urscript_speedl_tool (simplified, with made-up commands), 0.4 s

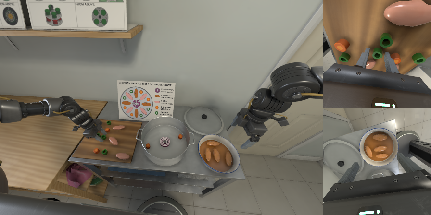R 358 439 272, 0 100 0, -12 0 -99, 110. L -386 631 375, 23 97 -2, 4 1 100, 42. Base. Camera 665, 0 70 72, 100 0 0

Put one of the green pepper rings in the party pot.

right: speedl(in_tool([0.000, 0.000, 0.000, 0.00, 0.00, 0.00]), a=5)
right: rq_move(0)
left: speedl(in_tool([0.000, 0.002, 0.002, 0.00, 0.00, 0.00]), a=5)
left: rq_move(206)
set_base([0.000, 0.000, 0.000])
